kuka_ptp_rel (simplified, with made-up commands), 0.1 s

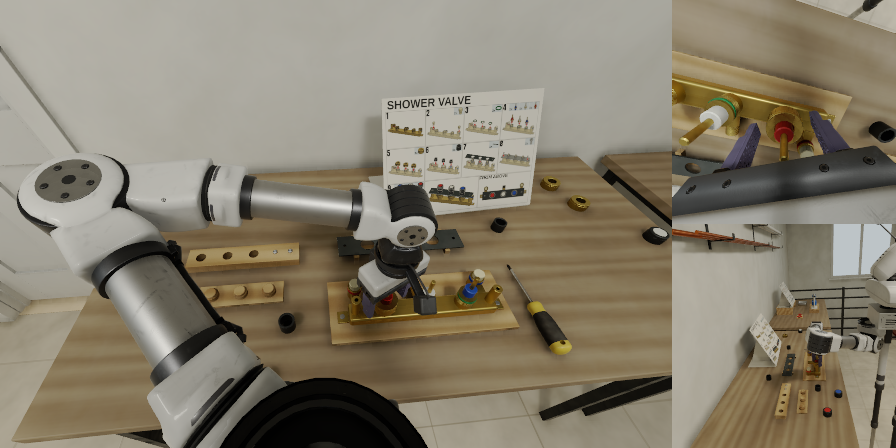R joints -47 105 87 143 78 80 58, 507 -127 70, 0 0 -100, -45 89 0, 69. Torso joints 594. Base. Head -6 47. Camera 249 -8 565, 68 -7 -73, -10 -100 0

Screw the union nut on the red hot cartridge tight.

PTP_REL {A1 -0.22, A2 0.58, A3 0.17, A4 0.06, A5 -0.22, A6 -0.79, A7 -6.63}
